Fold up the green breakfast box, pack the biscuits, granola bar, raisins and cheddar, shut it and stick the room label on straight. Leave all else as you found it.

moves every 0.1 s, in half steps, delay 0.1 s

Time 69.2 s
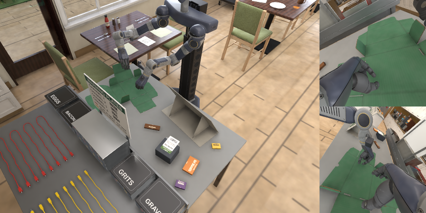C547 R435771610500600500535500406083t515497624i521595627m504596625r487597622l472597606e443750700 L461800580492597524557485580029t516484626i516423627m506457572r490460564l479461558e531773641

R538602443t500503501i500508498m500499500 L546488483513450477500t500497486i500504483r500500501
R529608457t500508501i500505499m500498500 L548488482513450477500t501486489i500504499
R521608468t500499500i500503498m500499500e528538484 L551488481513452477500t500482493i501512499m500500497r500500497l501500498
R511598480m500501500e523530490 L564492474512458479500t500500494i500500497m500500501r500501500l501500500
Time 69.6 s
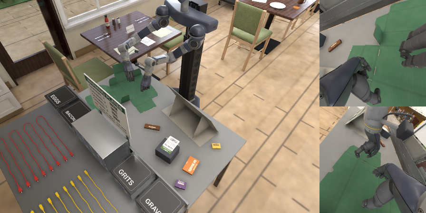C547 R442789599500600500536500407082t515501625i521600626m504596625r487597622l472596607e448757694 L470798577497595531526471592032t516486615i515421612m506456574r490460566l478461560e526769642

R505584491i500498499m500501500e522526495 L576500466510466485500t500501500i501503497m500500499r500500499l500500499
R504564498i500497500 L580512461505480491500t500493499i501507497m500500498r500499498l500499498
R503546500 L577524464t499503500i499497500m500500501r500500501l500500501
R503526502 L557530474t500497497i500502496m500500499r501500500l501500500
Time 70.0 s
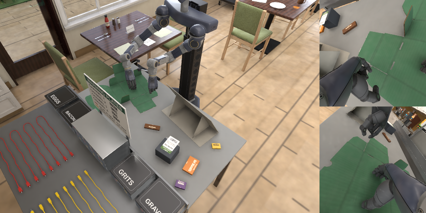C547 R444808596500600499536499407084t515498624i521597625m504596625r487597622l472596607e452762693 L485798571499593537499463593022t516479612i516428611m506456572r490460564l479461558e524768639

R501526506t500502500 L534534483t500509497i499491499m500500502r500500502l500500502e514514496
Ri501500500 L513522490l500500501e506506499
Rt501503501m500503502 L502508497
Rt500504501 Lt500502499
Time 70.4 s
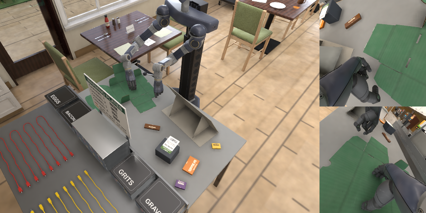C547 R444808595499600499535499406084t515495624i521596625m504594624r487597622l472596607e453762693 L494804567499593537499463593028t515483609i516423609m506456574r490459565l479461559e528772638

Rt500504501m499504502
hold
Rt500505501m499505502
L498500499
Rm499506502 L496502499
Rt500505501
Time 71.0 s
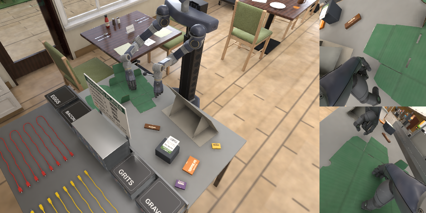C547 R444808595499600498535499407084t515496624i521596625m504594625r487597622l472596607e453762693 L494804567499593537499463593031t516485608i516421609m506456574r490459566l478461560e528772638

Rt500505501
Rt500506501m499506501
hold
Rm499507501 L501506498
L503520500503500500500
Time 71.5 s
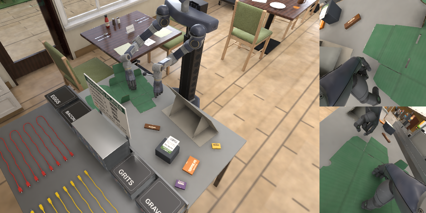C547 R444808595499600498535498407083t515497624i521596625m504595625r487597622l472596607e453762693 L493804567499593537499463593031t516485608i516421609m506456574r490459566l478461560e528772638

L502528501
Rt500506501m499507501 L502528501
L499520504
L494508508
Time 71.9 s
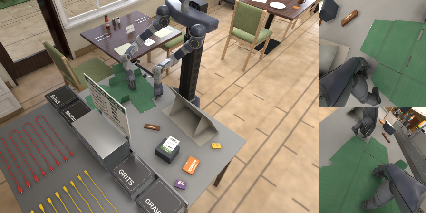C547 R444808595499600498535499407083t515497624i521596625m504595625r487597622l472596607e453762693 L494809567499593537499463593031t516485608i516422609m506456574r490459566l478461560e530773638

Rm499508501 L492504514
L490504515i500498501
Rt500506500 L493502512
L494500508
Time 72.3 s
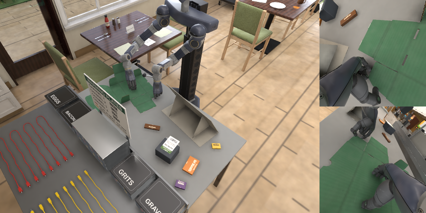C547 R444808595499600498535499406083t515497625i521596625m504595625r487597622l472596607e453762693 L492809570499593537499463593031t516485608i516421608m506456574r490459566l478461560e531774639

L495492506
L495480503
Rt500507501m498508501 L493470505i500503500
L493464509
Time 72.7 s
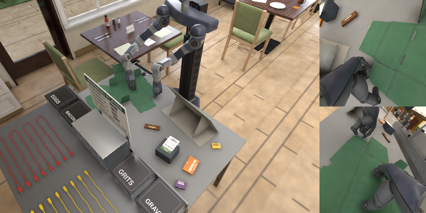C547 R444808596499600498535498406083t515497624i521596625m504596625r487597622l472596607e453763693 L492806571499593537498463593033t516485608i515417610m506456574r490459566l478461560e531773639

L489462514i501505499
L485464522i501506499
Rt500507502 L482470529i501507499
L478478534
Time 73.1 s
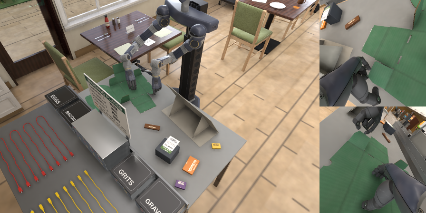C547 R444808596499600498536498407083t515497624i521596625m504596625r487597622l472596607e453763693 L490798573499593537498463593033t516485608i515417609m506456574r490459566l478461560e528770640

Rm498509501 L474486538i501508499e494486521
L475496541i501508500
L474504543i501506502
Rt501507501m499510501 L476510543
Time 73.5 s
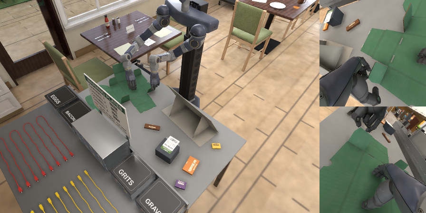C547 R444808596499600498535499407083t514498625i521596625m504596625r487597622l472596607e453763693 L485793580498594535498465594028t515485608i517428604m506456574r490459566l478461560e527768645

Rt501504500i500499500m500502500 L476518543510502497500i499497506
Rt501507501i500496501m500499500 L478524541512502497500i498492507
Rt500510501i500494501m500497500 L478518534510500500500i498495502
Rt500509501i500496500 L481520531507500501500i499496501
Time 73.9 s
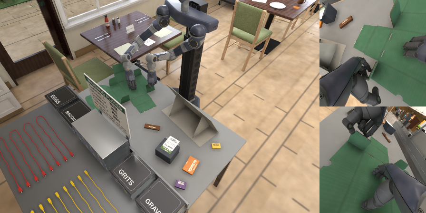C547 R444808595499600499536499407083t515497624i521594626m504595625r487597622l472596607e452762693 L480797589499591541499459591030t515485608i516423610m506456574r490459566l478461560e528767648

Rt500508501i500498500m500499501 L484526526506500499500
Rt500506501i500499500m500500501 L488532521503500500500i500498500
Rt500505501 L491536518
Rt500504501i499500500 L493542512
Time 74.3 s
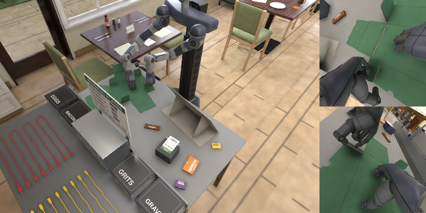C547 R444808595500600499535499406083t515496624i521594626m504594625r487597622l472596607e452762692 L478802594499590543499457590032t516485608i515420610m506456574r490459566l478461560e530768649

Rm500501501 L497534508
Rt500503500i500501500 L499516502i500499499
L502496497
L508470486e483488502
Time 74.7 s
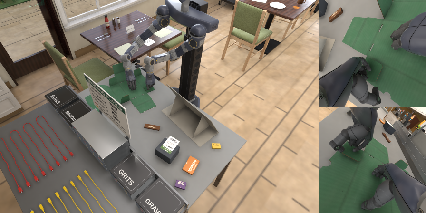C547 R444808595499600498535499406083t515496624i521594626m504594625r487597622l472596607e452762692 L477807595499591542499458591031t516485608i516421608m506456574r490459566l478461560e532769649

L516440470e470478496
L525420456e458474485
L529422438i500501500e450474470
L525434420500500500500e439462464
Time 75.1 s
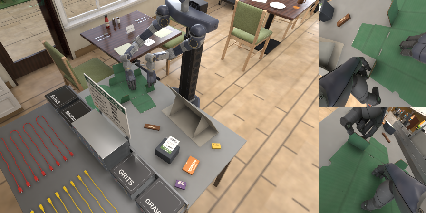C547 R444808595500600498535499406083t515496624i521594626m504594625r487597622l472596607e453762693 L481793588499590543499457590032t515485608i515419609m506456574r490459566l478461560e527766648

L512456405497500500500e435454456
Ri500501500 L495482394496500499500e445464441
Rt500503501 L486502389493500499500e456476427
L483508387493500499500
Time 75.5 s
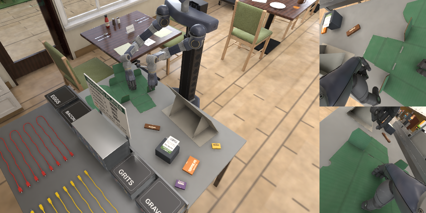C547 R444808595500600498535499406083t515496624i521594626m504595625r487597622l472596607e453762693 L482786567499591541498459591032t515485608i515420609m506456574r490459566l478461560e514757637

L484516388
L489528389
L491542399
L494554414
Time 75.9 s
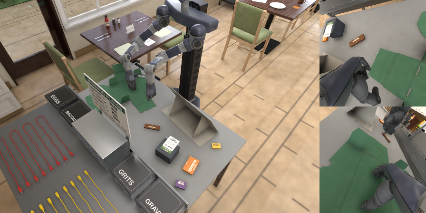C547 R444808595500600498535499406083t515496624i522594626m505594625r487597622l472596607e452762693 L480790543500592539498461592032t515485608i515420609m506456574r490459566l478461560e507753619

L499560438
L505562465
L503548487
L501526498
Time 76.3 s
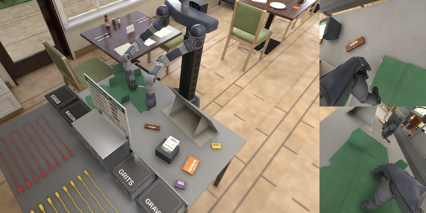C547 R444808595500600498535499406083t515496624i521593626m504594625r487597622l472596607e452763693 L480802531500592539499461592032t515485608i515420609m506456574r490459566l478461560e509754607

hold
hold
hold
hold
L496516499497500500500
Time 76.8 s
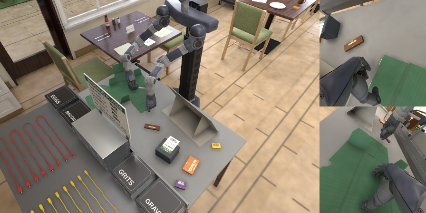C547 R444808595500600498535499406083t515496624i521594626m504594625r487597622l472596607e452762693 L480804531499592538498462592032t515485608i515420609m506456574r490459566l478461560e510756607

L493530499
L493532502
L495524503
L495512506
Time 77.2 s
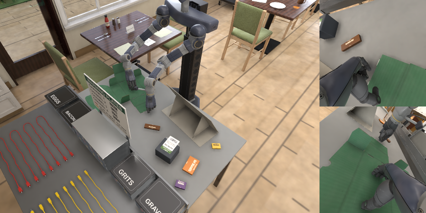C547 R444808595500600498535499406083t515496624i521594626m504594625r487597622l472596607e452762693 L479809531499593537499463593032t515485608i515420609m506456574r490459566l478461560e511757608

L493506512
L490506515
L490506515
L494502511i500499501
